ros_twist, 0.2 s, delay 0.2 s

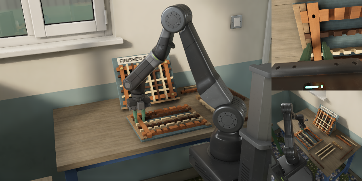R 411 276 831, 0 0 -100, 1 -100 0, 28. Base. Camera -789 621 1481, 90 -25 -36, -29 -95 -6

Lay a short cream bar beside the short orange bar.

twist: {linear: {x: 0.003, y: -0.035, z: 0.100}, angular: {x: 0.00, y: 0.00, z: 0.00}}
gripper: {position: 0.028}
cmd_vel: {linear: {x: 0.000, y: 0.000}, angular: {z: 0.00}}
